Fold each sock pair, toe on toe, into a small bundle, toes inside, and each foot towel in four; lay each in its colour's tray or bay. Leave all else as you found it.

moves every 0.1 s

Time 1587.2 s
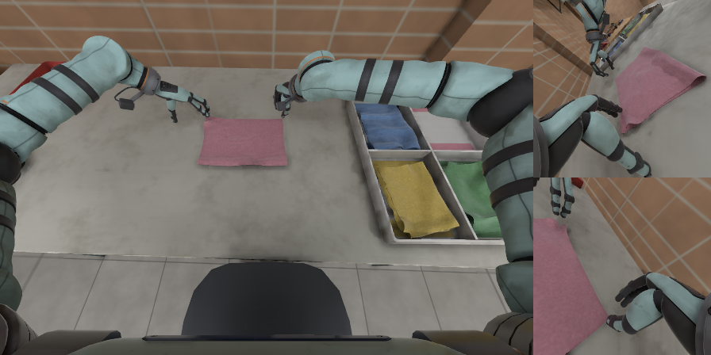C562 R510595364493600505462492592024t513521604i518558605m503558605e584539301 L441597359506600501402506479081t512510603i518412605m503411605e389552288 E500549

R495487487500490498500 L512488501500504501500
R490492479500485498500 L520493500500504501500t500494501i500503501m500502500
R488494476499483498500t500496500i500504500m500503500 L522495500500504501500t500496501i500503500
R488494476499483498500t500497500i500502500 L522496500500504501500t500493502i500503501m500501500
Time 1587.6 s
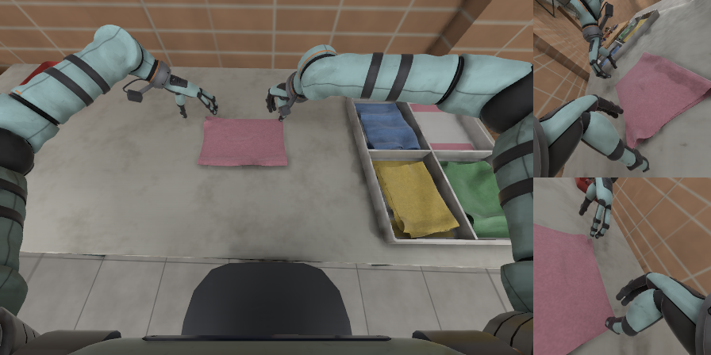C562 R505592355496600504442494581032t512517604i518562605m503562605e585537300 L448594359504600500401504485077t513505605i518416606m503413605e393551291 E500549

R489495476499483498500t500494500i500505500m500505500 L522495501500504501500t500498500i500499500m500502500
R489495477498483499500t500498500i500502500m500502500 L523495501500504501500t500497500i500503500m500507500
R488495477498483499500t500494500i500506500m500506500 L523496501500505501500t500499499i500508500m500510500
R488496476499483498500t500498500i500502500m500502500 L522497501500505501500t500496499i500509499m500511500
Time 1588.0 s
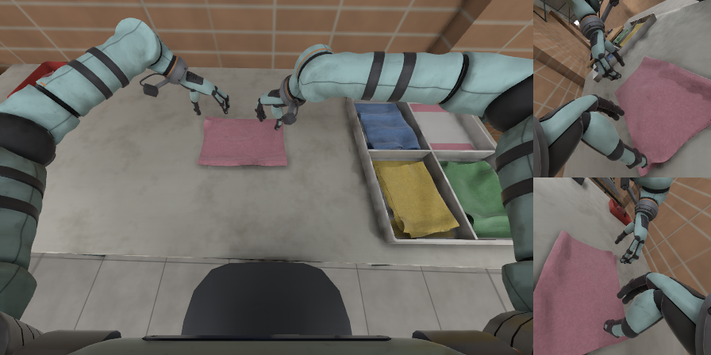C562 R499591345498600501423497563041t512512604i518566605m503567606e585536300 L458593360503600499400503492067t513501605i517422606m503421605e400551296 E500549

R488496476499483498500t500493500i500507500m500506500 L522497500500504501500t500492500i500508499m500505500
R488496476499483498500i500505500 L523497499500504501500t500496500i500502500m500505500
R483500478499483499500 L523500500501504501500t500495500i500502500
R479506482500482500500 L522504500501503500500t500495500i500504500
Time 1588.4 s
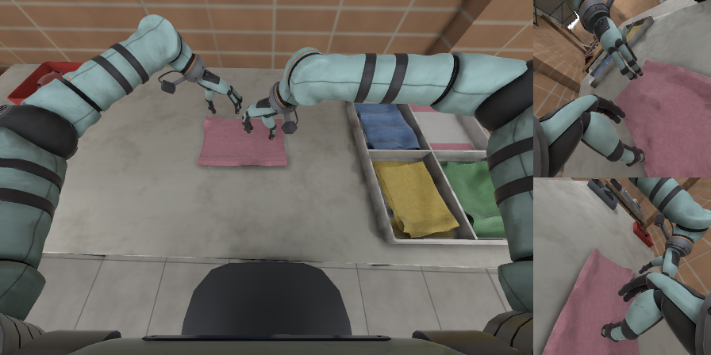C562 R494591337500600500410500544051t512507604i518572605m503571606e583536301 L467593361501600500400501498056t513496605i517426606m503427605e407551300 E500549

R478510484500482500500m500501500 L522507501500503500500t500499500i500501500
R478511484500482500500 L522508501500503501500t500496500i500502500m500502500e522501508
R479509483500482500500 L521506500501503501500t500501500i500499500m500500499
R481508484500484501500 L519505499501502501500m500499500
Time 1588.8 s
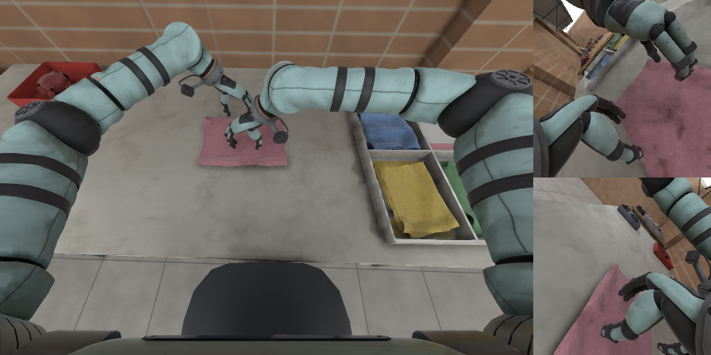C562 R483596330500600500401500517052t512507604i518572605m503572606e575542303 L477597361500600499400500503051t513492605i517429605m503429605e415552303 E500549

R489510490500490501500 L512507499m500499500
R496512496 L504510499500501500500
R499513498 L500511499
R500511499 L500510499
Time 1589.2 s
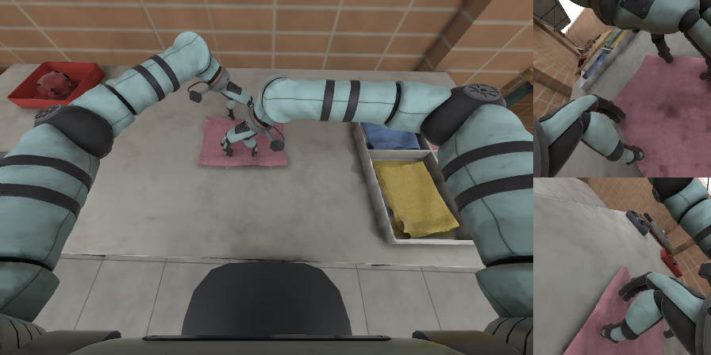C562 R480602327500600500400499508052t512507604i518572605m503572606e572547304 L480603362500600499400500504053t513494605i517428605m503428605e419555303 E500549

R500506499 L501505498
R500501498
hold
hold
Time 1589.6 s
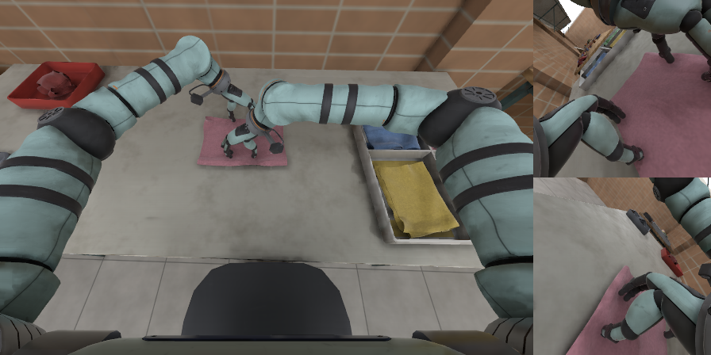C562 R480603327499600500400499508052t512507604i518572605m503572606e572549304 L480604362500600499400500504053t513494605i517428605m503428605e419556303 E500549

R500503500 L499504497
R500507501 L499508496
R500506501 L499506497
R501503500 L499502498
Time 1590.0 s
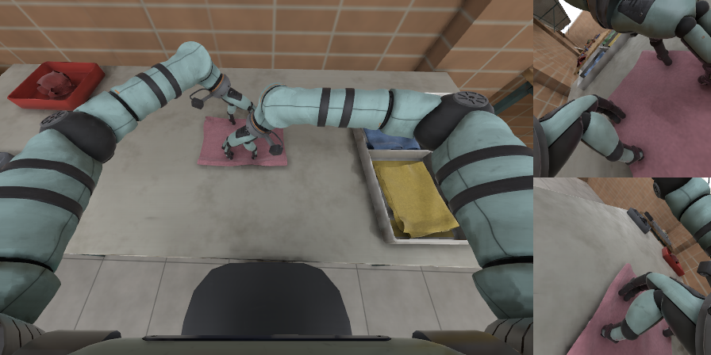C562 R480606328499600500400499508052t512507604i518572605m503572605e572550304 L479606361500600500400500504053t512494605i517428605m503428605e418557303 E500549

R501502500 L500502499
R500502500 L500504500
R500502500 Lt500499500
hold
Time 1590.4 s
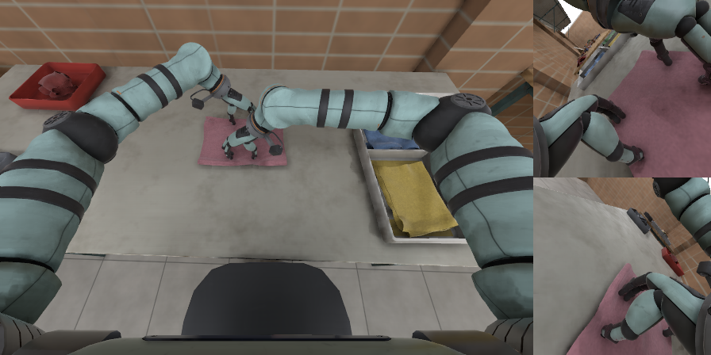C562 R480606329499600501400499508053t512506604i518572605m503572605e571551305 L480606362500600500400500504053t513494605i517428605m503428605e419558304 E500549

Rt501500500
hold
Rt500503500i500498500m500498500 Lt500497500i500502500m500503501
Rt500507500i500496500 Lt500495500i500503500m500502501
Rt501514500i500492500m500496500 Lt501486499i500509500m500505500
R501502500t501519498i499489499m500494499 Lt501477497i500514498m500508499
Rt501519497i499488498m500493499 Lt502476496i500516498m500509499
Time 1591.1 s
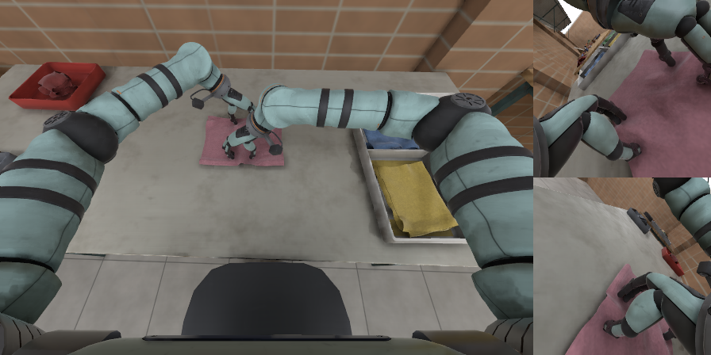C562 R480606329499600501400499508038t513516604i518566605m503568605e571551304 L480606362500600500400500504038t513484604i517435605m503432604e419558304 E500549

Rt501514497i500490498m500492499 Lm500509499
Rt500506499i500494499m500494500 Lt501493498m500506500
Rt500499501i500498501 Lt499502501i500501500m500502501
Rt500497502m500498501 Lt499511503i500495501m500497502
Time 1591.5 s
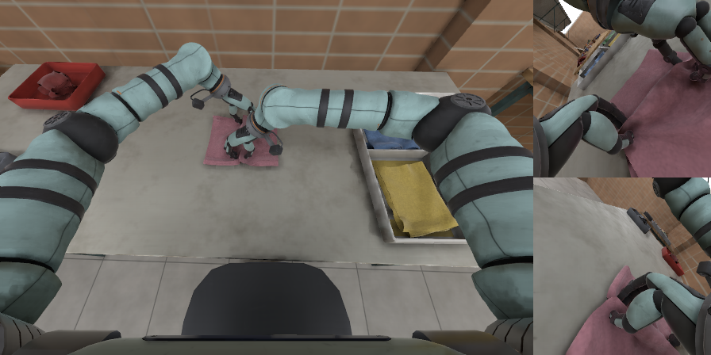C562 R480606329499600500400499508018t513528602i517557604m503560604e571551304 L480607362501600500400501504013t514469601i517445604m503442603e419558303 E500549

Rt500496502 Lt499515503i500491502m500495502
Rm500498501 Lt499515503i500491502m500494502
Rt500497501 Lt499514501i500491501m500494501
Lt499511501i500493501m500495502
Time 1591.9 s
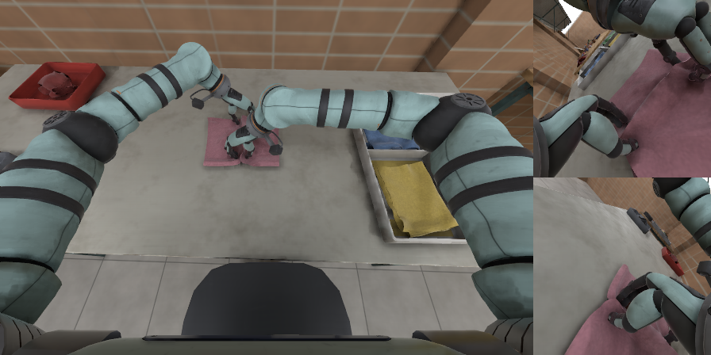C562 R480606329499600501400499508020t513525604i517557605m503559605e571551304 L480606362500600500400500504032t513482604i517438605m503437605e419558304 E500549

Lt500509500i500494500m500496501
Lt500501500i501500500m500500501
Rt500496501i501501501 Lt501492499i500504499
Rt500494501i501503501m500502501 Lt501483498i500509499m500503500
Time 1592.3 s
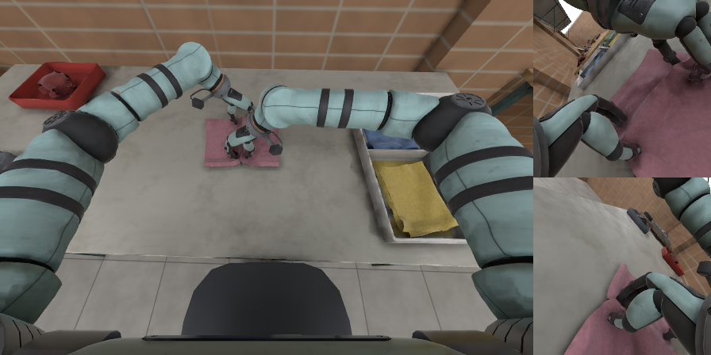C562 R480606329499600501400499508020t513525604i517557605m503558605e571551304 L480606362500600500400500504038t513487604i518436605m504437605e419557304 E500549

Rt500492501i501504501m500503501 Lt502476495i499514498m500506499
Ri500505500m500503500 Lt502478494i500513497m500506498
Rt499493500i500505500m500503500 Lt501489497i500508498m500505499
Rt499494500m500503500 Lt500500501i500502500m500502501
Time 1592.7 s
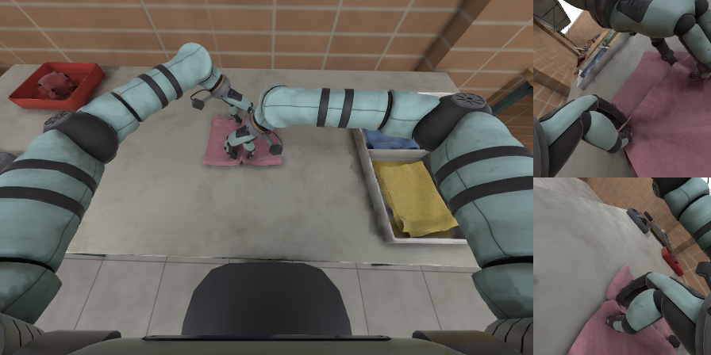C562 R480606329499600501400499508027t513520604i518560605m503561605e571551304 L480607362500600500400500504008t514466600i517448603m504443603e419558303 E500549

Rt499494500i500504500 Lt499505502i500499501
Rt500499501i500499501m500499501 Lt499505502m500500501
Rt501507500i500496500m500498500 Lt499506502i500497501m500499501
Rt502516497i500490498m500495499 Lt499508502i500495501m500498501
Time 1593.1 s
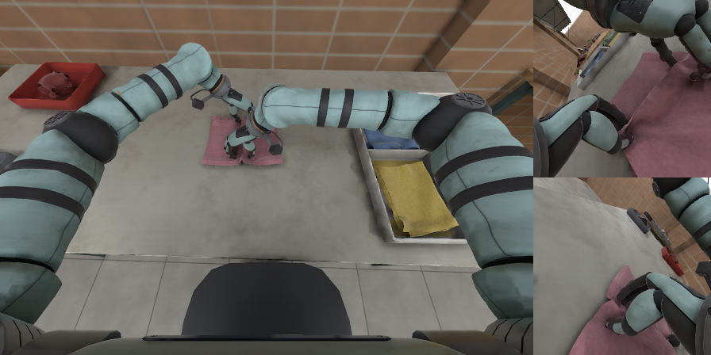C562 R480606329499600501400499508031t512517604i518561605m503561605e571551304 L480607362500600500400500504011t514469602i517448604m504444603e419558304 E500549

Rt502524493i500485496m500492498 Lt499510503i500494502m500497502
Rt502520493m500492498 Lt499506502i500497502m500500502
Rt501513496i500491498m500494499 Lt500501501i500499501m500498501
Rt501506498i499495499 Lt500495499i500503499m500501500
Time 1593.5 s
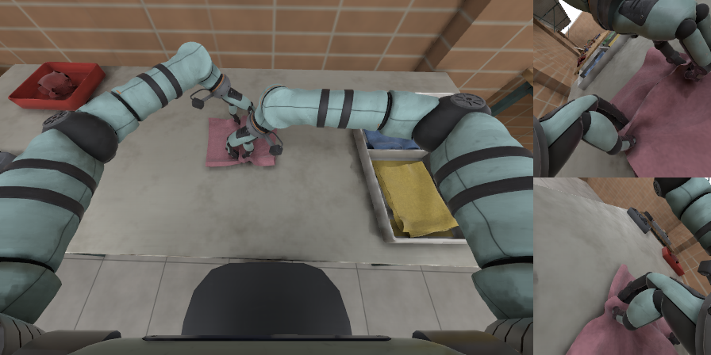C562 R480607329499600501400499508005t514534600i518550603m503554603e571551304 L480606362500600500400500504018t513475604i517445605m504443605e419557304 E500549

Rt500503500i499496500 Li500502499
Rt500502500m500498501 Lt500495499
Rt500502500i500497499 Lt501491498i500505499m500502500
Rt500501500i500498499 Lt501485495i500509497m500504499
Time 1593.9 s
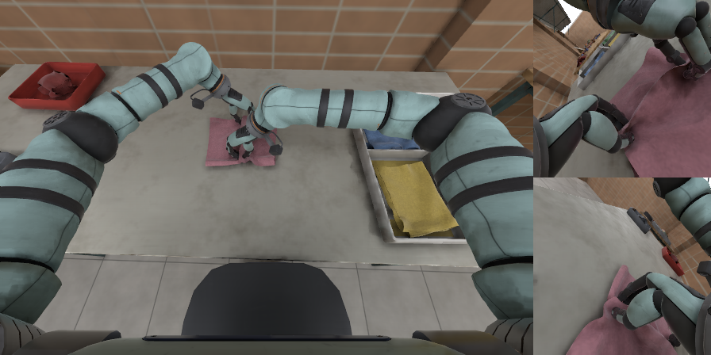C562 R480606329499600500400499508004t513534602i517550604m503552604e571551304 L480606362500600500400500504011t513469603i517447604m504444604e419558304 E500549

Rt500500501i500499500 Li500509497m500504499
Ri500498500 Lt501486494i500509497m500505499
Rt501506498i500494499m500497499 Lt501486494i499510497m500505499
Rt501514494i500489496m500494498 Lt501486494
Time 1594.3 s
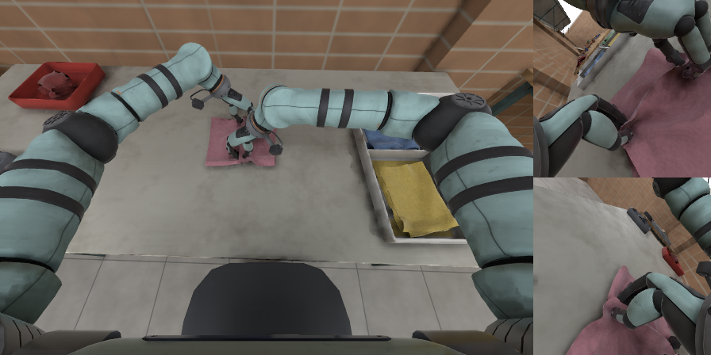C562 R480606329499600501400499508004t513534602i517550604m503551604e571551304 L479607362500600500400500504003t514465602i518451603m504448603e419558303 E500549

Rt502516493i500488496m501493498 Lt501486494i499510497m500504500
Rt502516493i500488495 Lt501485493i500511496m500504499
Ri499488495 Lm500504499
Rt502517492i499487495m500493497 Lt501484493i500512496m500504499
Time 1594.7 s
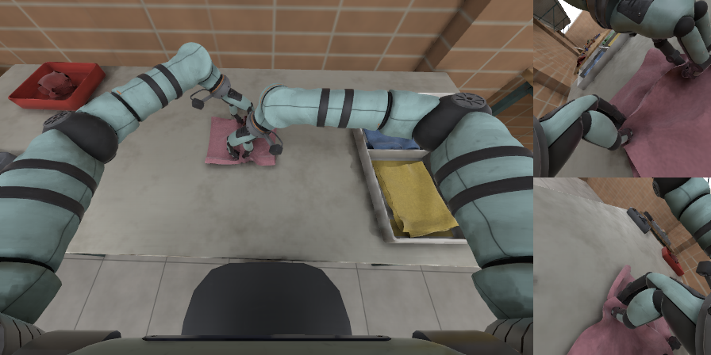C562 R480606329499600501400499508003t514534602i518549604m504550605e571551304 L479607362500600500400500504001t515464602i517451604m503450603e419558304 E500549

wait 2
Lt501483492i499512495m500504499
Rt502518492
R501501499 L500502499
R501497499 L500497499i500513495
R501492499m500493497e499492501 L499492499
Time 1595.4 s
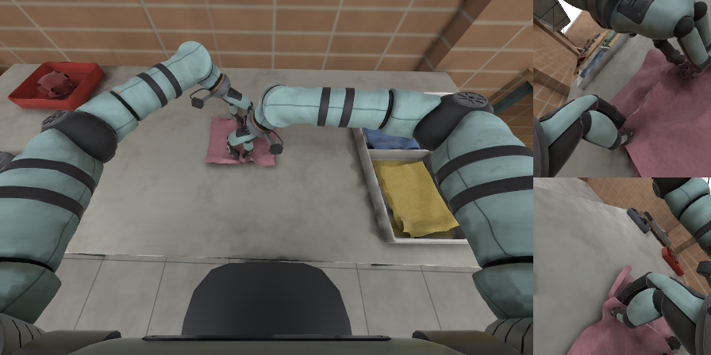C562 R480606329499600500400499508002t514534602i518549604m504550604e571551304 L479606361500600499400500504000t514465602i517451604m503452603e419557303 E500549

R501488499e499490501 L500487500t501482492
R501486499i499486494e499494501 L500485499
R500487498 L500486498m500504499
R499486499 L501486498i499514494
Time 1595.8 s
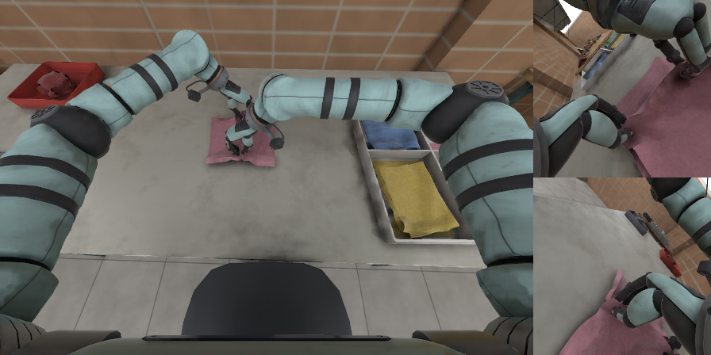C562 R480601328499600500400499508001t514535602i519548604m503549604e572546304 L479601361500600500400500504000t515464603i518451605m503451604e418554303 E500549

R499483499 L501482498500499500500t501482491
R500479499 L501478498500498500500t501481491
R500477499 L500477498500498500500m501504498
R500477498 L500477497500498500500
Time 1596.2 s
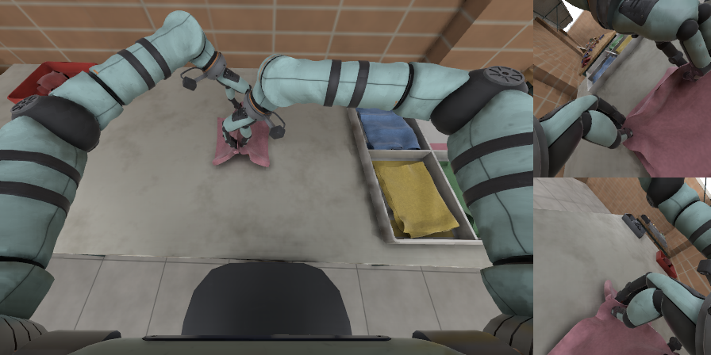C562 R480593328499600501400499508001t514535602i519548604m503549604e572542304 L479592361500600500400500502000t514464603i516451604m503452604e416550303 E500549

R500476499 L500477497500497500500
R501477499 L500477497500497500500
R502477498 L499477498
R501477497 L498477500500498500500e501486501
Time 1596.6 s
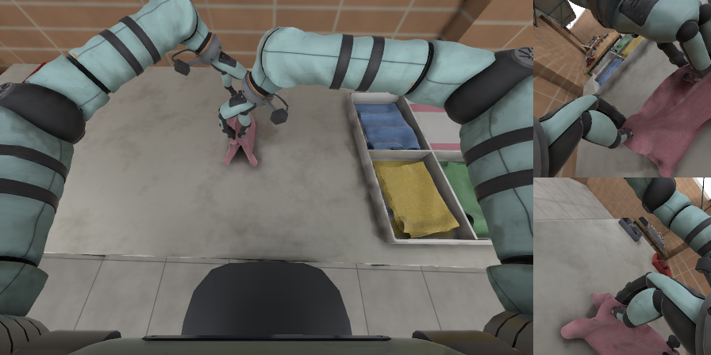C562 R480581328499600501400499508001t514535602i519548604m503549604e573536304 L479581361500600500400500498000t514464603i516451605m504452604e414545303 E500549

R495478498 L493479501500495500500
R491480499499499500500 L487481501500492500500
R489481501499498500500 L483482502500491500500
R489481502500498500500 L483481502500491500500
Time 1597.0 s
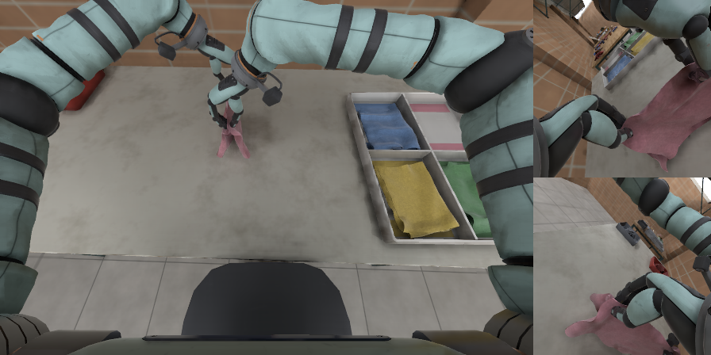C562 R476573329499600499400500506001t514535602i519548604m503549604e569531305 L473573362500600500401500486000t514464603i516451605m504452604e410539302 E500549

R489480502 L484481501500491500500
R489481501501499500500 L484482500500491500500
R485487501501498500500 L481487500500491500500
R481492502500498500500 L477492500500491500500
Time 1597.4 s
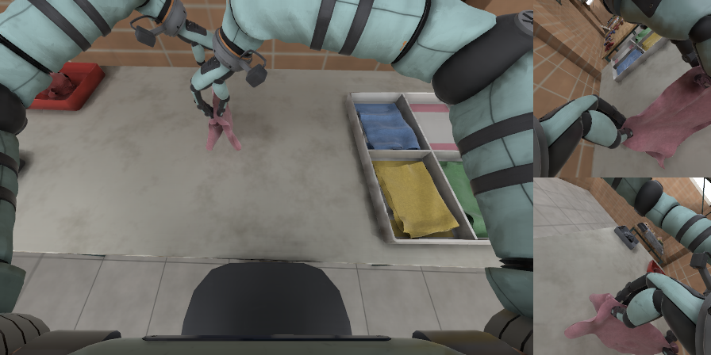C562 R470566330500600500400500504001t514535602i519548604m503549604e562528305 L465567363500600500404500472000t514464603i516451605m504452604e403536299 E500549

R480495503500498500500 L474494500500491500500
R480496502500498500500 L473494500500491500500
R481496501501497500500 L474494501500491500500
R481495500 L474495501500491500500
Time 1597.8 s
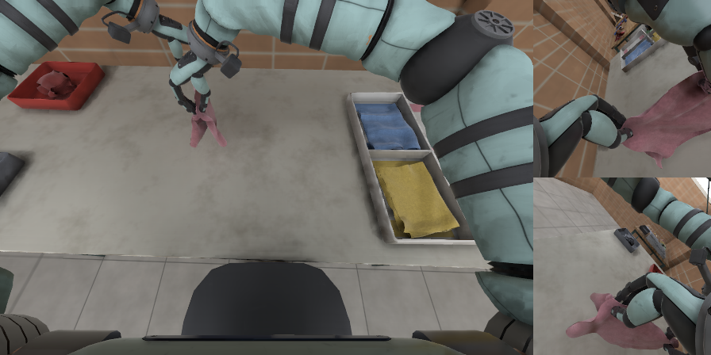C562 R461565332500600500400500500001t514535602i519548604m503549604e552528305 L453565364501600500409501459000t514464603i516451605m504452604e396534294 E500549

R482495500501498501500 L475494501499491501500
R481495501500498501500 L476493501499491501500
R481494502500498501500 L476494502500491500500m500505498e492494493
R481495502501498500500 L474495502501491500500
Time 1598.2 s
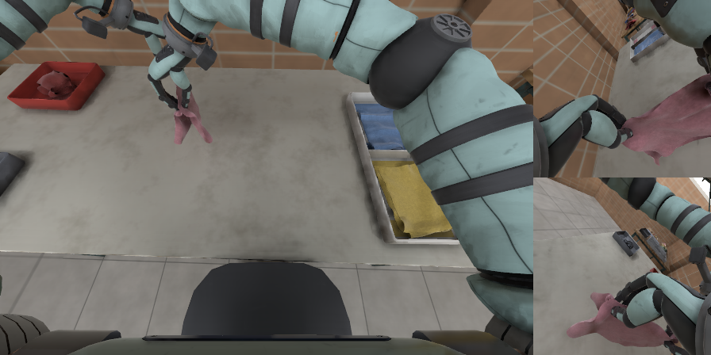C562 R453563333500600499400500497001t514535602i519548604m503549604e541528304 L443564365501600499414500448000t514464603i516451605m504452604e391532290 E500549

R481495501501498500500 L475494501501491500500i500515494
R482495500501498500500 L479495500500492500500
R489496499 L488496500500495501500
R498498499500500501500 L497498500500498501500
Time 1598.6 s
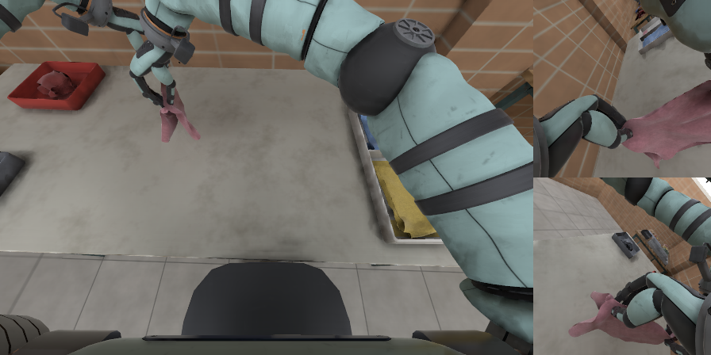C562 R445562334500600500400500494001t514535602i519548604m503550605e531528302 L434562365501600500421500439000t513464603i516451605m504452604e387531286 E500549

R502498499500500501500m501493497
hold
hold
hold
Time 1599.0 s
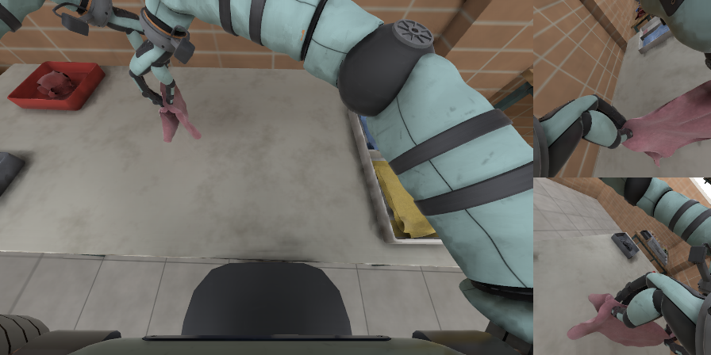C562 R445562334500600500400500494001t514535602i519548604m504550605e531528301 L433562365500600500421500439000t513464603i516451605m504452604e387531286 E500549

B500498500
B500492500
L503498499 B499483500
B499473500
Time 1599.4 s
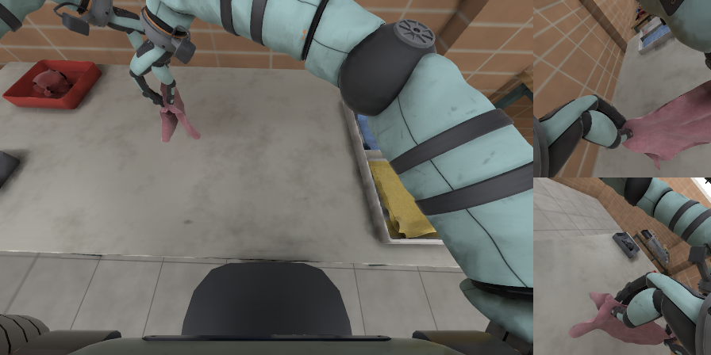C562 R446562334500600500400500494001t514535602i519548604m504550605e531528301 L434563365501600499421500439000t513464603i516451605m504452604e387531286 E500549

B499464500
B499457500
B499450500
B498443500
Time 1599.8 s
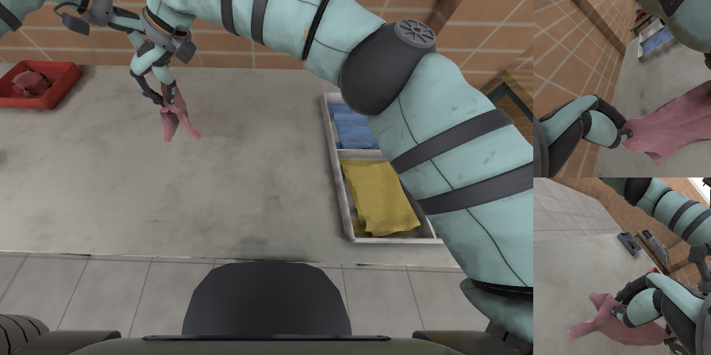C562 R445562334500600500400500494001t514535602i519548604m504550605e532528302 L434562365500600500421500439000t513464603i515451605m504452604e388531286 E500549

B498439500
B498435500
B498433500
B498433500
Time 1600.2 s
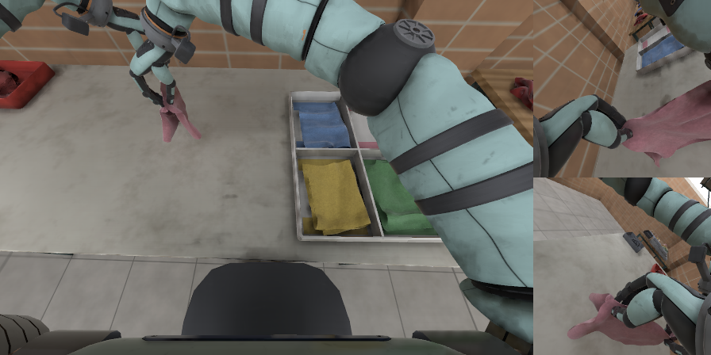C562 R445562334500600500400500494001t514535602i519548604m504550605e527528302 L434562365500600500421500439000t513464603i515451605m504452604e383531287 E500549

B498434499
B498436499
B498440500
B499445500
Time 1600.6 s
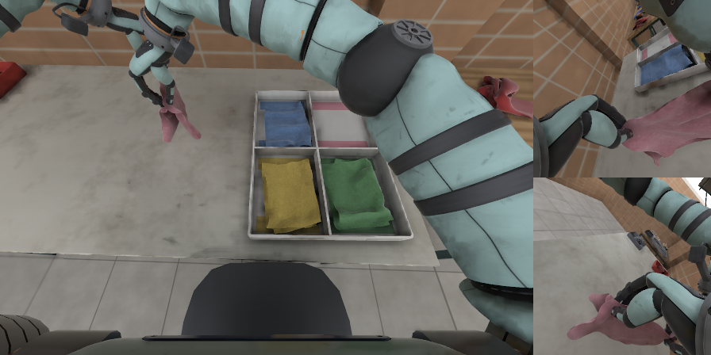C562 R445562334500600500400500494001t514535602i519548604m504550605e527528301 L433562365500600499421500439000t513464603i515451605m504452604e383531286 E500549

B499451500
B499458500
B499466500
B499476500
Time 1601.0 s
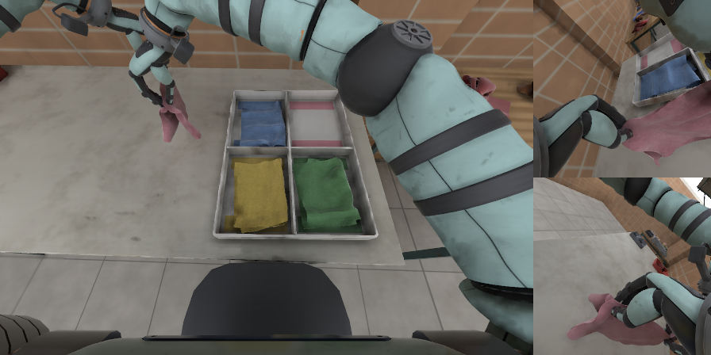C562 R444562334499600500400499494001t514535602i519548604m504550605e528528301 L433562365500600499421500439000t513464603i515451605m504452604e384531286 E500549

B499485500
B500494499
B500499491
B500501476
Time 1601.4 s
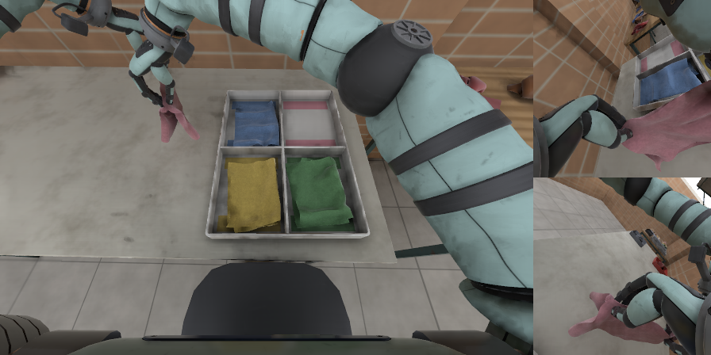C562 R445562334500600500400500494001t514535602i519548604m504550605e530528302 L433562365501600500421500439000t513464603i515451605m504452604e387531285 E500549

B500501460
B500500447
B500500439
B500500436
